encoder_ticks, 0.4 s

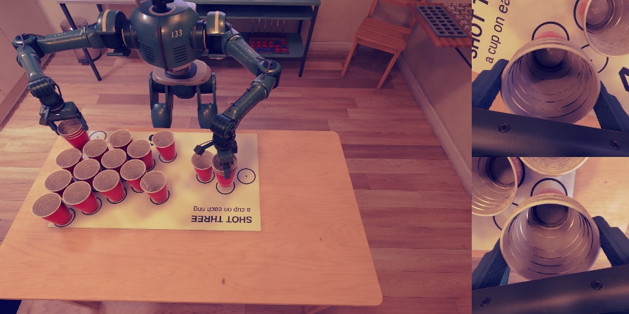R joints 90 74 -88 111 -89 92 -157, 405 -357 171, 0 -1 -100, 25 -97 1, 92. L joints 90 39 -88 74 90 -92 -43, 560 255 167, -1 0 -100, -98 -21 1, 92. Torso joints 332. Base. Camera 1108 296 975, -58 0 -81, -1 100 1
3070,2891,1052,3315,1030,3099,259,92,3070,2492,1044,2888,3067,1002,1556,92,332,0,0,2048

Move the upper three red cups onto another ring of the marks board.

3020,2889,1032,3316,992,3039,262,91,3030,2490,1039,2883,3045,1041,1554,92,332,0,0,2048
